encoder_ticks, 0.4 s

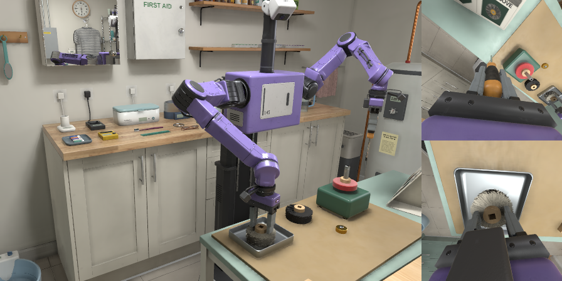R joints 113 65 34 108 -75 -62 -49, 434 -357 65, 0 0 -100, 97 24 0, 53. L joints 164 42 18 121 -28 -78 -93, 422 266 322, 0 0 -100, 48 -88 0, 30. Torso joints 808. Base. Camera 1137 -1088 657, -77 56 -29, 58 81 2
3331,2786,2429,3275,1199,1339,1496,53,3919,2528,2257,3420,1733,1159,993,30,808,0,0,2048

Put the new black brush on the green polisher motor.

3343,2792,2428,3281,1205,1327,1497,60,3920,2528,2257,3420,1734,1159,994,21,808,0,0,2048
